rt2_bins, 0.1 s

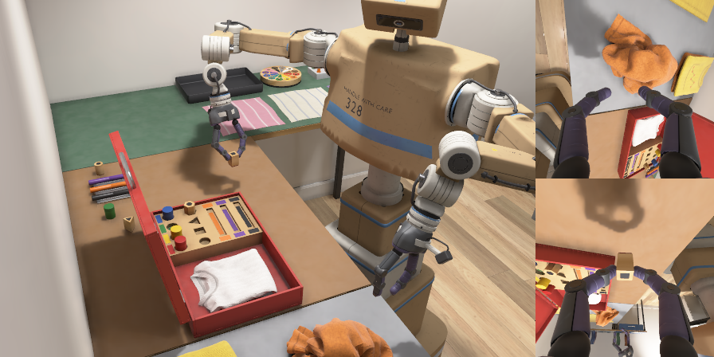R 350 -296 128, 5 38 -92, -99 13 0, 19, tips 0 -18 145, 0 18 146. L 452 351 147, 43 -3 -90, 89 -10 44, 40, tips 0 28 146, 0 -28 147. Base. Camera 1130 756 905, -55 -63 -55, -76 65 1

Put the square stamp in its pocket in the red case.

0 139 137 128 128 129 125 247 128 128 128 128 128 128 128 128 128 128 128 128 175 128 128 128 128 128 128 128 128 128
